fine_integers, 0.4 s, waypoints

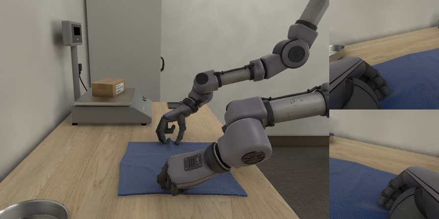R 564 -141 18, 7 48 -88, 99 5 10, 27, tips 15 25 124, 22 66 125, 5 68 125, -11 40 66, -27 38 60. L 547 132 18, 13 -46 -88, -99 -8 -11, 28, tips 16 -25 124, 22 -68 125, 5 -67 125, -11 -40 66, -27 -38 60. Base. Camera 574 704 367, 2 -96 -27, -100 -2 2
56433,-14079,1839,-18991,-20488,-5908,2667,1542,2524,12443,2219,6626,12530,500,6756,12517,-1129,3991,6612,-2703,3760,5982,54732,13151,1835,20431,-19422,6270,2755,1587,-2533,12449,2238,-6830,12514,500,-6745,12516,-1128,-3990,6627,-2712,-3797,5951,0,0,0

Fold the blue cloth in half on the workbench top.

56268,-13961,1539,-18984,-20482,-5887,1307,1538,3224,12447,2191,5838,12534,500,6026,12518,-1130,3994,6672,-2702,3796,5961,54607,13120,1535,20424,-19421,6257,1466,1455,-3250,12452,2216,-6198,12516,500,-6021,12523,-1130,-3996,6593,-2698,-3779,5881,15,-6,1
